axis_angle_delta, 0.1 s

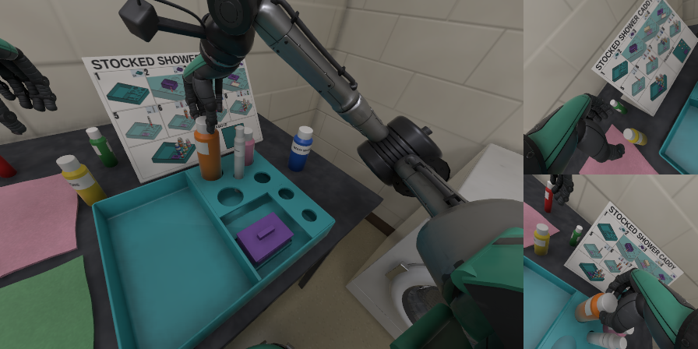R 540 -103 203, -1 -1 -100, 98 22 -1, 30, tips 16 23 124, 21 69 126, 4 67 125, -12 61 122, -28 63 109. L 585 156 230, 0 0 -100, -98 22 0, 58, tips 15 -10 125, 21 -83 125, 3 -83 125, -12 -84 122, -27 -86 109. Base. Head -26 32. Camera 177 -39 398, 63 -37 -68, -42 -90 10

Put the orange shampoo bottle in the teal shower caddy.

right position: 0.0 -0.1 -0.2; gripper: 1.5; thumb: 0.1 1.7 -0.4; index: -0.1 -1.1 -0.3; middle: 0.1 -0.6 -0.2; ring: 0.0 0.0 0.0
left position: 0.0 0.0 0.0; gripper: 5.9; thumb: 0.0 0.1 0.0; middle: 0.0 0.0 0.0; ring: 0.0 0.0 0.0
base: 0.0 0.0 0.0
head: 0.1 0.0
